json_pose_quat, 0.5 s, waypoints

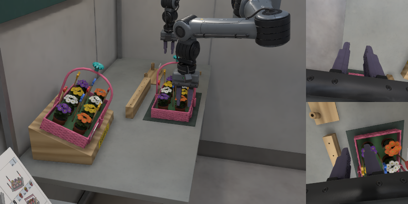R 418 -264 250, 0 -11 -99, -100 0 0, 30. L 239 459 282, 0 0 -100, 100 0 0, 30. Base. Camera 128 1611 834, 18 -88 -43, -98 -21 3
{"right": {"position": [0.418, -0.264, 0.250], "rotation": [0.038, 0.708, -0.705, 0.036], "gripper": 0.030}, "left": {"position": [0.239, 0.459, 0.282], "rotation": [0.000, -0.707, -0.707, 0.001], "gripper": 0.030}, "base": [0.000, 0.000, 0.000]}

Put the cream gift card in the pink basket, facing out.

{"right": {"position": [0.485, -0.428, 0.152], "rotation": [0.073, 0.705, -0.702, 0.075]}}
